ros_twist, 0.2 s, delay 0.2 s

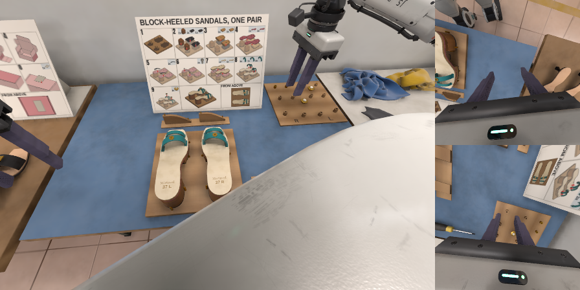R 396 -487 130, 0 1 -100, 95 -33 -1, 39. L 456 202 158, 0 0 -100, 7 100 0, 76. Head -31 55. Camera 132 -38 463, 49 -30 -82, -52 -85 0

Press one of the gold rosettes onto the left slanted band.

right_twist: {linear: {x: 0.010, y: -0.195, z: -0.079}, angular: {x: 0.00, y: 0.00, z: 0.00}}
right_gripper: {position: 0.039}
left_twist: {linear: {x: 0.000, y: 0.000, z: 0.000}, angular: {x: 0.00, y: 0.00, z: 0.00}}
left_gripper: {position: 0.076}
head: {pan: 0.00, tilt: 0.00}
